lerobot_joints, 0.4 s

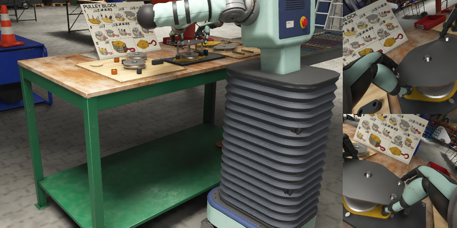R joints 50 35 -40 123 60 -101 109, 482 -29 947, 7 43 -90, 100 -1 7, 47, tips 11 -1 105, 11 80 106, 5 38 53. L joints 65 66 -65 127 57 -68 113, 486 113 933, 6 -40 -92, -100 1 -7, 25, tips 13 -12 104, 12 -61 105, 5 -37 60. Torso joints 231. Base. Camera -826 1323 1248, 70 -62 -35, -66 -75 1
{"right_j1.pos": 49.6, "right_j2.pos": 34.8, "right_j3.pos": -39.6, "right_j4.pos": 123.2, "right_j5.pos": 59.6, "right_j6.pos": -100.9, "right_j7.pos": 108.9, "right_grip.pos": 58, "right_thumb_x.pos": 10.7, "right_thumb_y.pos": -0.8, "right_thumb_z.pos": 105.1, "right_index_x.pos": 11.1, "right_index_y.pos": 79.9, "right_index_z.pos": 105.9, "right_middle_x.pos": 5.0, "right_middle_y.pos": 37.6, "right_middle_z.pos": 52.7, "left_j1.pos": 65.4, "left_j2.pos": 66.1, "left_j3.pos": -64.5, "left_j4.pos": 127.1, "left_j5.pos": 56.7, "left_j6.pos": -67.9, "left_j7.pos": 113.1, "left_grip.pos": 31, "left_thumb_x.pos": 12.5, "left_thumb_y.pos": -11.8, "left_thumb_z.pos": 104.0, "left_index_x.pos": 12.2, "left_index_y.pos": -61.0, "left_index_z.pos": 105.1, "left_middle_x.pos": 5.3, "left_middle_y.pos": -37.2, "left_middle_z.pos": 60.1, "t1.pos": 230.6, "forward.pos": 0.0, "left.pos": 0.0, "turn_left.pos": 0.0}

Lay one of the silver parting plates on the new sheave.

{"right_j1.pos": 47.9, "right_j2.pos": 35.0, "right_j3.pos": -39.9, "right_j4.pos": 123.5, "right_j5.pos": 56.3, "right_j6.pos": -98.1, "right_j7.pos": 107.5, "right_grip.pos": 40, "right_thumb_x.pos": 14.4, "right_thumb_y.pos": 17.7, "right_thumb_z.pos": 106.1, "right_index_x.pos": 13.2, "right_index_y.pos": 60.0, "right_index_z.pos": 107.1, "right_middle_x.pos": 5.0, "right_middle_y.pos": 37.6, "right_middle_z.pos": 52.6, "left_j1.pos": 65.0, "left_j2.pos": 65.0, "left_j3.pos": -64.8, "left_j4.pos": 127.2, "left_j5.pos": 55.0, "left_j6.pos": -69.2, "left_j7.pos": 113.9, "left_grip.pos": 26, "left_thumb_x.pos": 14.1, "left_thumb_y.pos": -14.2, "left_thumb_z.pos": 104.1, "left_index_x.pos": 12.8, "left_index_y.pos": -57.7, "left_index_z.pos": 104.9, "left_middle_x.pos": 5.3, "left_middle_y.pos": -36.9, "left_middle_z.pos": 60.5, "t1.pos": 230.7, "forward.pos": 0.1, "left.pos": -0.2, "turn_left.pos": 0.0}
